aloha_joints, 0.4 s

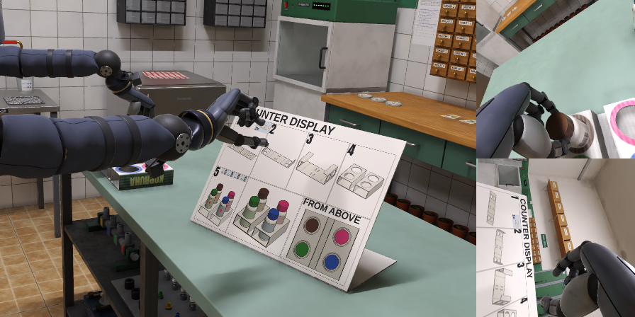R joints 20 42 -47 99 46 10 -51, 595 -121 271, 92 18 -34, 5 83 56, 20, tips 15 22 124, 15 71 125, 6 43 74, -10 40 66, -21 39 59. L joints -20 36 11 109 13 -64 44, 404 467 116, 0 -1 -100, -81 -58 0, 23, tips 16 -21 124, 17 -72 125, 6 -45 63, -10 -43 56, -22 -42 51. Torso joints 931. Base. Camera 346 -1075 510, 21 94 -29, 98 -20 6
[-0.347, 0.634, 0.190, 1.909, 0.230, -1.113, 0.771, 0.24, 0.016, -0.021, 0.124, 0.017, -0.072, 0.125, 0.006, -0.045, 0.063, -0.010, -0.043, 0.056, -0.022, -0.042, 0.051, 0.355, 0.737, -0.812, 1.734, 0.799, 0.166, -0.891, 0.21, 0.015, 0.022, 0.124, 0.015, 0.071, 0.125, 0.006, 0.043, 0.074, -0.010, 0.040, 0.066, -0.021, 0.039, 0.059, 0.931, 0.000, 0.000, 0.000]

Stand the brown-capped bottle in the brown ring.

[-0.342, 0.622, 0.177, 1.891, 0.206, -1.096, 0.774, 0.28, 0.015, -0.017, 0.124, 0.016, -0.075, 0.125, 0.006, -0.044, 0.064, -0.010, -0.042, 0.056, -0.021, -0.042, 0.051, 0.355, 0.737, -0.812, 1.734, 0.798, 0.167, -0.891, 0.20, 0.015, 0.022, 0.124, 0.015, 0.071, 0.125, 0.006, 0.043, 0.073, -0.010, 0.040, 0.067, -0.022, 0.039, 0.059, 0.931, 0.000, 0.000, 0.000]
